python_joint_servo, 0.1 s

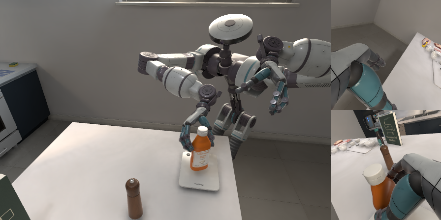R joints 122 6 -96 109 -144 73 -27, 643 353 165, 24 73 -64, 95 -31 1, 73, tips 21 11 153, 29 104 155, 5 104 155. L joints 61 109 -4 141 69 -90 150, 510 468 390, 81 -8 -59, -4 -100 8, 119, tips 21 13 152, 30 -130 154, 6 -130 154. Torso joints 475. Camera 1162 819 728, -51 -70 -50, -81 59 0
right.servo_j([2.130, 0.097, -1.682, 1.904, -2.517, 1.278, -0.477])
right.gripper.move(0.073)
right.move_thumb(0.021, 0.011, 0.153)
right.move_index(0.029, 0.104, 0.155)
right.move_middle(0.005, 0.104, 0.155)
left.servo_j([1.064, 1.908, -0.067, 2.458, 1.196, -1.575, 2.623])
left.gripper.move(0.119)
left.move_thumb(0.021, 0.013, 0.152)
left.move_index(0.030, -0.130, 0.154)
left.move_middle(0.006, -0.130, 0.154)
torso.move(0.475)

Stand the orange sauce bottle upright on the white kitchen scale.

right.servo_j([2.109, 0.089, -1.696, 1.912, -2.545, 1.283, -0.458])
right.gripper.move(0.058)
right.move_thumb(0.024, 0.036, 0.151)
right.move_index(0.029, 0.088, 0.154)
right.move_middle(0.006, 0.095, 0.153)
left.servo_j([1.067, 1.908, -0.068, 2.460, 1.197, -1.576, 2.624])
